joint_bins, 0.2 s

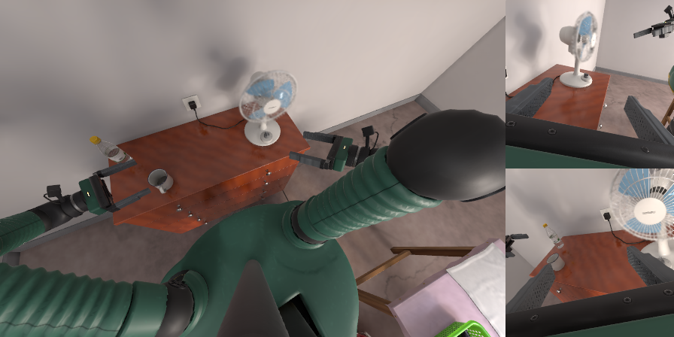R joints 82 3 -6 143 54 91 43, 273 -306 334, 79 52 -32, 47 -86 -23, 110. L joints 44 42 10 101 56 94 30, 451 217 277, 13 -98 -18, -99 -11 -10, 110. Torso joints 702. Base. Camera 78 -16 807, 37 -21 -91, -48 -88 1

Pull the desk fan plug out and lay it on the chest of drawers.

130 129 126 127 126 130 127 255 129 125 128 132 128 128 126 255 128 146 108 118
